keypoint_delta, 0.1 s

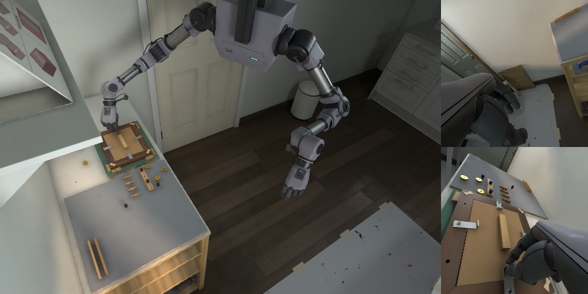R -481 1077 1077, 6 100 -1, 1 -1 -100, 0, tips 15 40 125, 21 52 126, 5 44 66, -12 41 59, -27 39 53. L 349 940 635, -1 100 0, 47 1 88, 34, tips 15 -23 124, 23 -71 125, 5 -71 125, -11 -40 66, -27 -38 60. Base. Camera 1142, 6 73 68, 100 -8 0

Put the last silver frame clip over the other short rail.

R501501499t502505499i499494498m500500500r500500500l500500500 L500500500502500503498500495t500500500i500500500m500500499r500500500l500500499 B500500500
